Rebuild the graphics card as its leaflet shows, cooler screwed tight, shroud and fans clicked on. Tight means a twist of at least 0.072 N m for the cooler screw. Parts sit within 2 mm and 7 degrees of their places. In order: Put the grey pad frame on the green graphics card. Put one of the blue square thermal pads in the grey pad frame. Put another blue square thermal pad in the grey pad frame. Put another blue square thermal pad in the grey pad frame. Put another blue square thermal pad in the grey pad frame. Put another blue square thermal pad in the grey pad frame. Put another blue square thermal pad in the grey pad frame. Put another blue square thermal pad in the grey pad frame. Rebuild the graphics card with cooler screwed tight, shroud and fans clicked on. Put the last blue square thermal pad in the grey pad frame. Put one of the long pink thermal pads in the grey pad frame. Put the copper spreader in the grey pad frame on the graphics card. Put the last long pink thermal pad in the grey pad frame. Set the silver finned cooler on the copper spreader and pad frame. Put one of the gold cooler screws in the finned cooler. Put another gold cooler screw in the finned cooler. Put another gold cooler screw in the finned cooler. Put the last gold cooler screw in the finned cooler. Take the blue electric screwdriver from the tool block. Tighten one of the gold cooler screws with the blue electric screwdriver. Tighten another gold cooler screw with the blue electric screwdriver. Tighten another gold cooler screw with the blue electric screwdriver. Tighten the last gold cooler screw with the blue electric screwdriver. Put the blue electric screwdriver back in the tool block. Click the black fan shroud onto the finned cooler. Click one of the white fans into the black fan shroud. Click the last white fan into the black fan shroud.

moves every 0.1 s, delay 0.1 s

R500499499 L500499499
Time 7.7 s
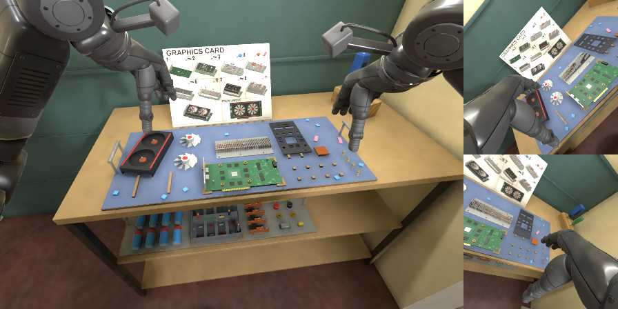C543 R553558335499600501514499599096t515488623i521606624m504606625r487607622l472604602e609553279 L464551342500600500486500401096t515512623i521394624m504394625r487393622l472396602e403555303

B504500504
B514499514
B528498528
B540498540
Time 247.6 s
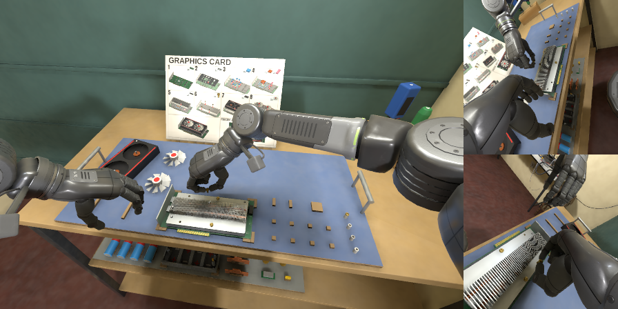C543 R476609336491600497402491483000t518535606i519556608m506544571r490541564l478539557e563549298 L440597310499600500415499447058t515490624i521417626m504417625r488416622l473415609e364553244

R469517511501506501500e467527502
R485519506501504500500e482525500 L501499499
R495515503e491518499
R500508500
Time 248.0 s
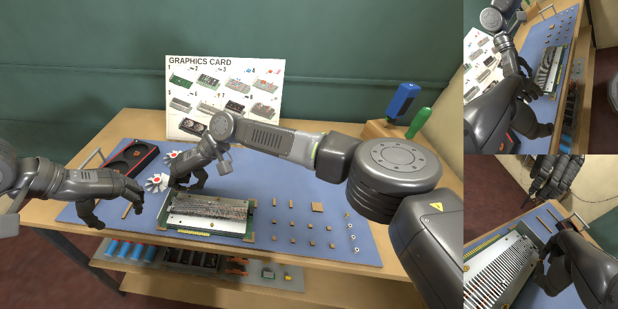C543 R468616340491600498401490489000t518535606i519556608m506544571r490541564l478539557e555558298 L440597310499600500415499447058t515490624i521417626m504417625r488416622l473415609e365553244

hold
hold
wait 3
R502499499 L502499499
hold
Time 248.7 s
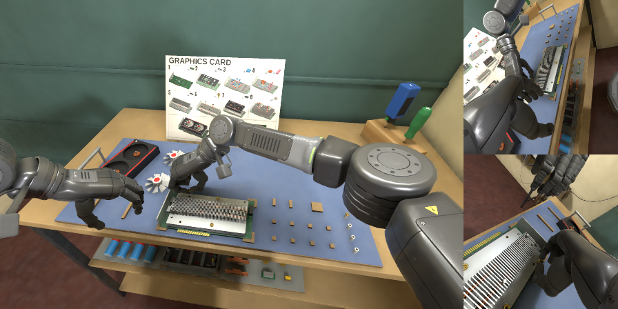C543 R467617340490600498401490489000t518535606i519556608m506544571r490541564l478539557e555559298 L440597310499600500415499447058t515490624i521417626m504417625r488416622l473415609e364553244

hold
L501498499
R501498499
hold
R501499499
R500501498
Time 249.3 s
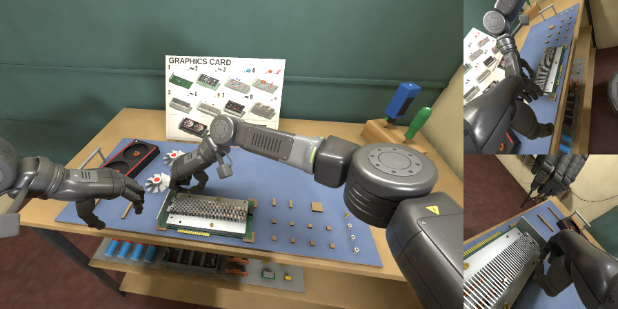C543 R468617340490600498401490489000t518535606i519556608m506544571r490541564l478539557e555559299 L440596310499600500415499447058t515490624i521417626m504417625r488416622l473415609e364553244

R499503498
R499504498e498509499
R500503498e499511499
R501502499
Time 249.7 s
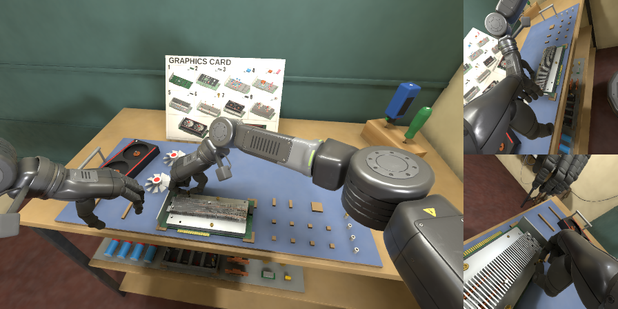C543 R467619339490600498401490489000t518535606i519556608m506544571r490541564l478539557e555562298 L440596310499600500415499447058t515490624i521417626m504417625r488416622l473415609e365553244

R501501499
L501499499
hold
hold
R501499499
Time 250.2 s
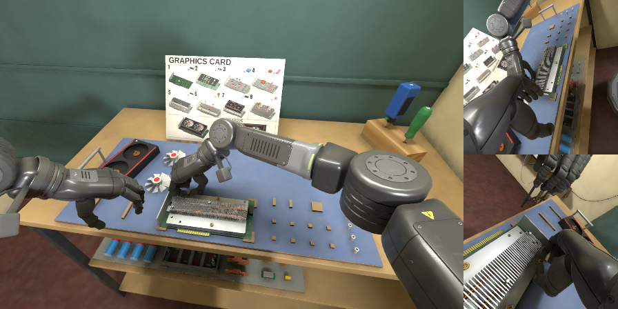C543 R467619339490600498401490489000t518535606i519556608m506544571r490541564l478539557e555562298 L440596310499600500415499447058t515490624i521417626m504417625r488416622l473415609e364553244

hold
R501501499
R501502499
R501504499
R501504499
hold
